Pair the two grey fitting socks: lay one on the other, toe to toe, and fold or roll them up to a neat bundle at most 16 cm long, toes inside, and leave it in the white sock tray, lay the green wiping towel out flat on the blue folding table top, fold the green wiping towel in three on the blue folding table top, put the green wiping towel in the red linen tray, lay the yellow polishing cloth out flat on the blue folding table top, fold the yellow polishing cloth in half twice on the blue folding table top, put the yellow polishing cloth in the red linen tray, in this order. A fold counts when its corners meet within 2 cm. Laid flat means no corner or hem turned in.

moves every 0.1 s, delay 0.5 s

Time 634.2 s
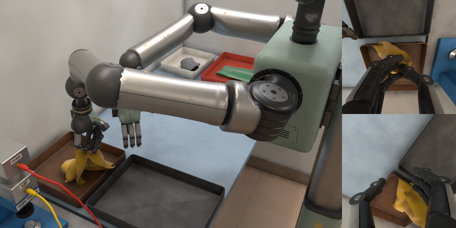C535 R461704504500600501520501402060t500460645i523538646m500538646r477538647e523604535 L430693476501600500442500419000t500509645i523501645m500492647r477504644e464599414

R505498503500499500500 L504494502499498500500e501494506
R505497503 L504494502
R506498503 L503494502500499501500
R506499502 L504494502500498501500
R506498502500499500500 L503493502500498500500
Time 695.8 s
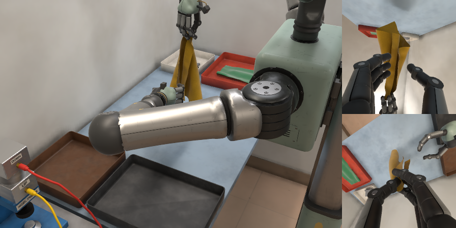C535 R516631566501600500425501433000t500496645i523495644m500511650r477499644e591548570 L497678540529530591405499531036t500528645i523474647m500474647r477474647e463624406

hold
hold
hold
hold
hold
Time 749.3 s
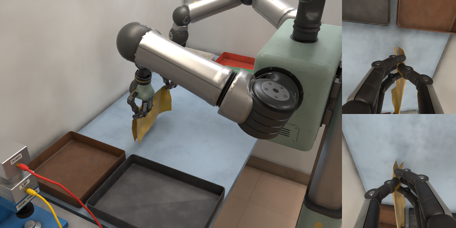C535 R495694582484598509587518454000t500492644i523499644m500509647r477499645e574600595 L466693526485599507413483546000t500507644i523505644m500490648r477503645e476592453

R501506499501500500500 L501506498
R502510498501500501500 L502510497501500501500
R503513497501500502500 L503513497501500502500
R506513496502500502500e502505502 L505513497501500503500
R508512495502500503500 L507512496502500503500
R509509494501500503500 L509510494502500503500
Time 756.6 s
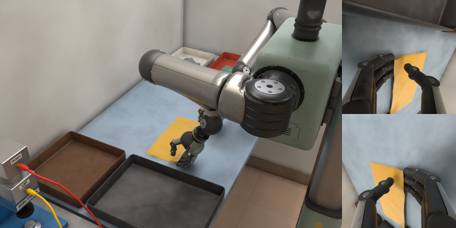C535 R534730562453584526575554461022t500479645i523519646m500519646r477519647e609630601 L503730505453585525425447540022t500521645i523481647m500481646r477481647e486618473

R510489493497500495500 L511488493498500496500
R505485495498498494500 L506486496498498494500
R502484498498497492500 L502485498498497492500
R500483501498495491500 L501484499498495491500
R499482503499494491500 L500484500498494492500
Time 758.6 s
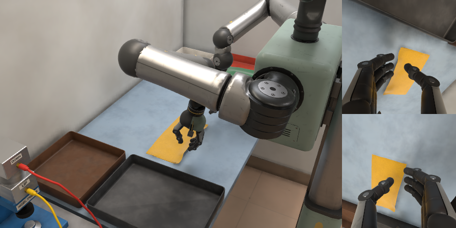C535 R535709563481598510595521477022t500479645i523519646m500519646r477519647e598613602 L511710503482598509405480523022t500521645i523481647m500481646r477481647e475604457

R478500503499486496500t500489500i500511500m500511500r500511500 L502501510500485496500t500511500i500489500m500489500r500489500
R477500502500483495500t500490500i500510500m500510500r500510500 L503500511499484495500t500511500i500490500m500490500r500490500
R478500502500483495500 L503500510499484495500
R478500500499484495500 L503501510500484495500
R479500498499484495500 L503502511500484495500
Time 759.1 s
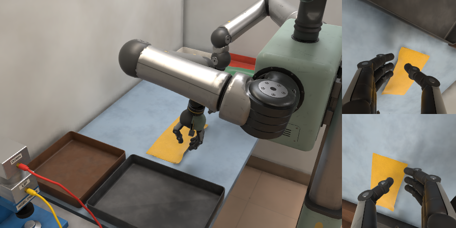C535 R532709563482598508597519485027t500477645i523521646m500522646r477521647e595613602 L512711505484598508403483515026t500523645i523479647m500478646r477478647e475605458

R479501497500483495500 L503502510499483495500
R480501496500484496500 L502502510499483495500
R482502495500484496500 L502502510500484495500
R483502494500483495500 L503503510500484495500
R482503492500483496500 L502503513501484497500e505506507
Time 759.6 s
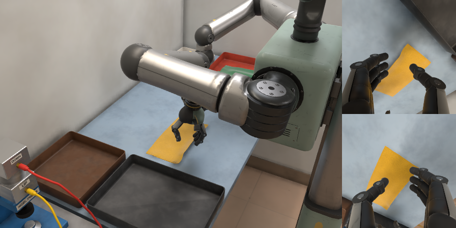C535 R520710565490599502598509515048t500466645i523532646m500532646r477532647e582612599 L513711511492600502401492485049t500534645i523468647m500467647r477468647e477610460

R481503489500484499500 L503504516501484499500e508500513
R482505487500485500500 L503505518501484500500e510496516
R484507486500486499500 L503506518501485500500
R482505486500486500500 L501504518502486501500
R482507485500486500500 L502506515501486500500
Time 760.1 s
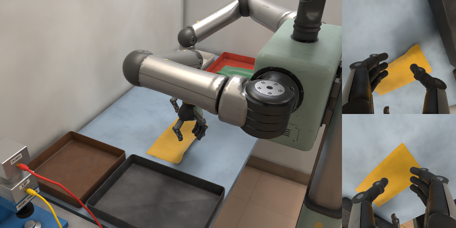C535 R509712563499600500589501545049t500466645i523533646m500533646r477533647e567610593 L515713518501600500411500455050t500535645i523467647m500467647r477467647e478614462

R484508484500485499500 L502507514501485500500
R485509485500484499500 L502508514501485500500
R488511487500484500500 L502510512502484500500
R491513490500485500500 L502512509502484500500
R495516493500489500500 L502516505501489501500
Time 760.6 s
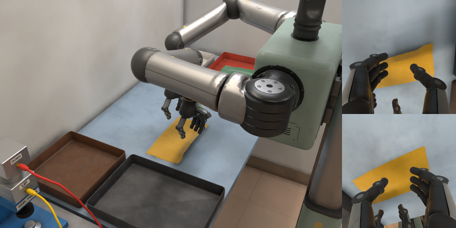C535 R499715556501600499573500568049t500466645i523533646m500533646r477533647e556612586 L516717528500600501427501432050t500535645i523467647m500467647r477467647e483616469

R499519495500495500500 L501518502500495501500
R501517497 L501515500
R501512498 L501511499
L500505499501500500500
R500500499
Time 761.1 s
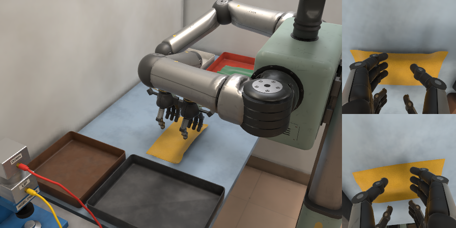C535 R492722550502600499550499586049t500466645i523533646m500533646r477533647e547615579 L517722536500600503450503414050t500535645i523467647m500467647r477467647e487623473

hold
hold
hold
hold
R501501498500499500500 L500500499
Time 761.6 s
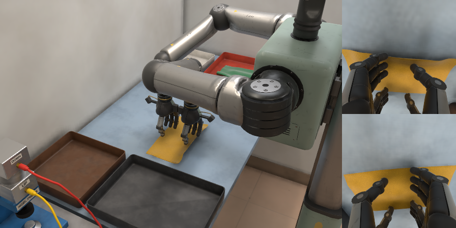C535 R492729549503600499548499588049t500466645i523533646m500533646r477533647e546619578 L517729536500600503452503412050t500535645i523467647m500467647r477467647e489626474

R501502498
R501504498 L500502498
R502505498 L499503498
R503505497 L499504498
R502504498501500500500 L500503498
R501503498 L500502499
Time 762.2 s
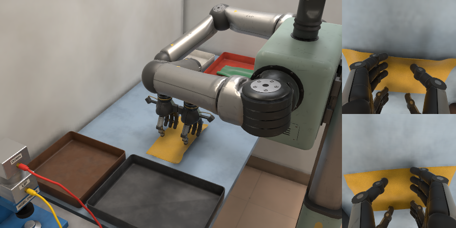C535 R492730549502600499548500588049t500466645i523533646m500533646r477533647e546619578 L517729536500600503452503412050t500535645i523467647m500467647r477467647e489627474

R501502498 L499502499
L499501499499501500500e502497503
Re499499499
Rt500499500 L501498499500500501500
hold
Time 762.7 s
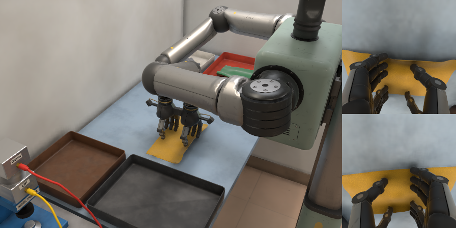C535 R492732548503600500548499588049t500466645i523533646m500533646r477533647e546621577 L517731536500600503452503412050t500535645i523467647m500467647r477467647e489628473

L500499498
hold
R501501499 L500501499
R501502499 L500502499
R501502499 L501502499
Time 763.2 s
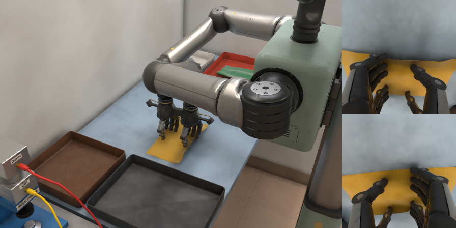C535 R492733548502600500548499588049t500466645i523533646m500533646r477533647e546620577 L517731536499600503451502413050t500535645i523467647m500467647r477467647e489627474

R501503499 L500502499
Rt500499500 L500502499
R501502500 L500502499
hold
hold
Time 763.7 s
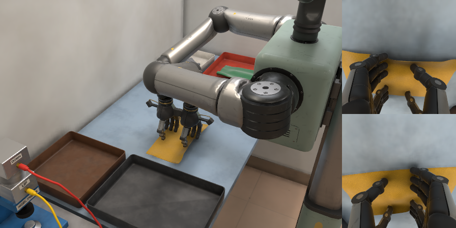C535 R492733548502600500548499588049t500466645i523533646m500533646r477533647e546621577 L516732536499600503452502413050t500535645i523467647m500467647r477467647e489628474

hold
R501502499500500500500
Rt500498500 L500502499500500500500
hold
L500502499500500500500i500499500
R501503499t500498501
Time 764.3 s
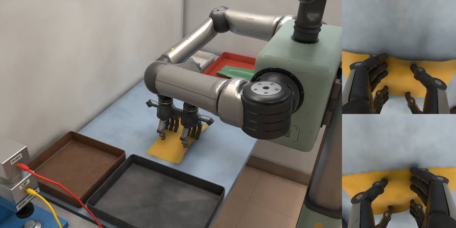C535 R492733548502600499547500588049t500466645i523533646m500533646r477533647e546621577 L516733536499600502452501413050t500535645i523467647m500467646r477467647e490628475

Ri500501501m500501501
L500503498m500499501r500499500
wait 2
R501503500t500503500i500497500m500496500r500496500 L500502499t500496500i500503500m500503500r500504500
R501502500t500505500i500495500m500495500r500495500 Lt500495500i500505500m500505500r500505500
Ri500495500m500495500r500495500 Lr500505500
Rt500505500i500495500m500495500r500495500 Lt500495500i500505500m500505500r500505500
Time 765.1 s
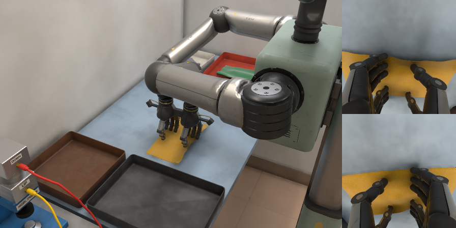C535 R492733548502600499547500588050t500465645i523533647m500533647r477533647e546621577 L516733536499600502452501412050t500535645i523467646m500467647r477467647e490628475

Rt500505500i500495500m500494500r500495500 Lt500495500i500505500m500505500r500505500
Rt500505500i500495500r500495500 Lt500495500i500505500m500505500r500505500
Rt500505500i500495500m500495500r500495500 Lt500494500i500505500m500505500r500505500
Rt500505500i500495500m500495500r500495500 Li500505500m500505500r500505500
Rt500505500i500495500m500494500r500495500 L501501499t500494500i500505500m500504500r500505500
Rt500505500i500495500m500494500r500495500 Lt500494500i500505500m500504500r500505500
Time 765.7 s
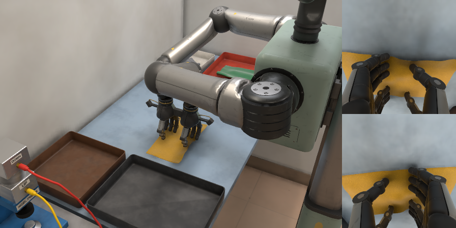C535 R492733548502600499547500588041t500469645i523528647m500528647r477527647e546621577 L516733536499600502452501412043t500532645i523472646m500472646r477472647e490628475

Rt500505500i500495500m500494500r500495500 L501502499t500494500i500505500m500504500r500506500
Rt500505500i500495500m500494500r500495500 Lt500494499i500505500m500504500
Rt500505500i500495500m500494500r500494500 Lt500494499i500505500m500504500r500506499
Rt500501500i500495500m500494500r500494500 L501502499501500499500t500494499i500505500m500504500r500506499
R502503500501500499500t500499500i500495500m500494500r500494500 Lt500495500i500504500m500504500r500505500
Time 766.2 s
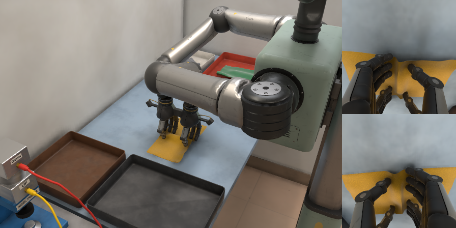C535 R492733548502600499547500588030t500474645i523522647m500522647r477520647e546621577 L516733536499600502452501412031t500527645i523479646m500478646r477479647e490628475

Ri500495500m500493499r500494500 Lt500495500i500504500m500504500r500505500
R501502500i500494500m500493499r500494500 L501502498501500500500i500504500m500504500r500504500
Ri500494500m500494500r500494500 Lt500495500i500504500m500504500r500505500
R501502499501500499500i500494500m500494500r500494500 L501502499501500499500t500495500i500504500m500504500r500505500
Ri500494500m500494500r500494500 Lt500495500i500505500m500504500r500505500
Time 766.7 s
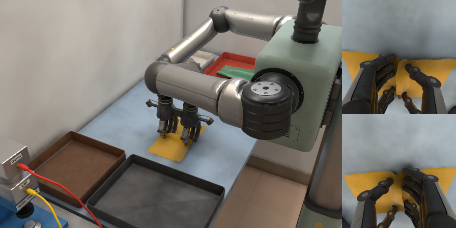C535 R492733548502600499547500588020t500478645i523515647m500515647r477512647e546621577 L516733536499600502452501412021t500522645i523486646m500483646r477486646e490628475

Ri500494499m500493499 Lt500495500i500505500m500505500r500506500
R501503499501500500500i500494499m500493499 Lt500494500i500505500m500505500r500506500
Rt500501500i500499499m500498499r500498499 L502502500502500499500i500505500m500505500r500506500
R501502499t500505499i500498499m500497498r500496498 Lt500493499i500506500m500505500r500505499
Rt500508498i500498498m500495497r500494497 Lt500493499m500505500
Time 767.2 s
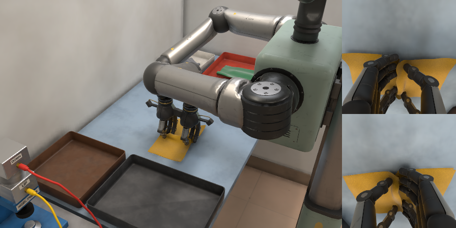C535 R492733548503600500547498588014t500477645i523508647m500508647r477504647e545621576 L516733536500600503452502412012t500518645i523491646m500488646r477492647e489628474

Ri500497499 Lt500497499m500506500
L501502499t500496498i500502499m500502499r500503499
R501502499 Lt500492497i500504498m500503498r500505498
Rt500504499 Lt500489496i500505498m500504498r500506498
Lt500489496m500504498
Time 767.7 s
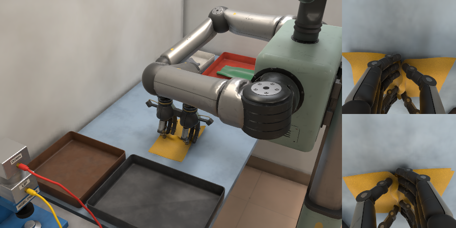C535 R492733548503600501547498588011t500477644i523503646m500505647r477501647e545621576 L516732536500600504452504412004t500515646i523497647m500494647r477498647e488628473

R501502499
hold
hold
hold
Rt500505499i500499500m500496499 Lt500489496i500501499m500506498
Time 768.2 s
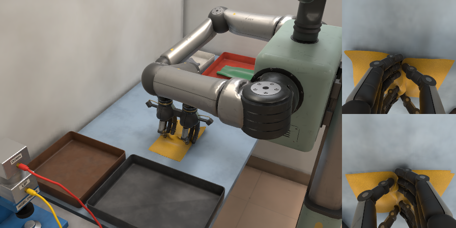C535 R492733548503600501547498588005t500481643i523500645m500503646r477499646e545621576 L516732536500600504452504412001t500515646i523501646m500496647r477499647e488628473

Rt500508498i500498499m500495498r500495498 Lt500486494i500503498m500507497r500506496
Ri500497499m500494498
Rt500508498
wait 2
Rm500493498
Ri500499500
hold
